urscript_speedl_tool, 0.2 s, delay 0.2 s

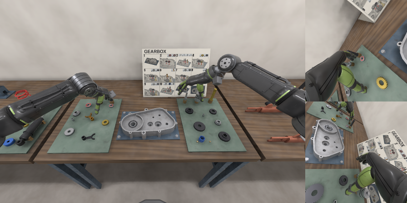R 195 410 479, 0 100 0, -87 0 49, 96, tips 15 -12 123, 21 106 124, 4 106 125, -13 107 122, -28 104 102. L -267 457 462, -24 97 -3, -17 -7 -98, 96, tips 15 12 123, 24 -106 124, 7 -105 126, -10 -40 66, -22 -39 60. Base. Head 0 43. Camera 533, 0 68 73, 100 0 0

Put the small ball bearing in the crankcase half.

speedl(in_tool([0.000, 0.000, 0.000, 0.00, 0.00, 0.00]), a=5) # right
rq_move(0) # right
set_thumb([0.000, 0.000, 0.000]) # right
set_index([0.000, 0.000, 0.000]) # right
set_middle([0.000, 0.000, 0.000]) # right
set_ring([0.000, 0.000, 0.000]) # right
set_little([0.000, 0.000, 0.000]) # right
speedl(in_tool([0.011, -0.013, 0.055, 0.00, 0.00, 0.00]), a=5) # left
rq_move(0) # left
set_thumb([0.000, 0.000, 0.000]) # left
set_index([0.000, 0.000, 0.000]) # left
set_middle([0.000, 0.000, 0.000]) # left
set_ring([0.000, 0.000, 0.000]) # left
set_little([0.000, 0.000, 0.000]) # left
set_base([0.000, 0.000, 0.00])
set_head([0.00, 0.00])
